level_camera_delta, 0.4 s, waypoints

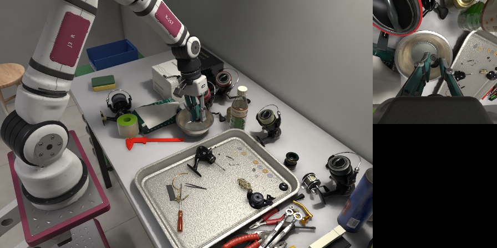R 41 651 782, 18 97 -15, 76 -23 -61, 20. Camera 722, 0 66 75, 100 0 0

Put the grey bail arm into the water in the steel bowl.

R498536499500500500489
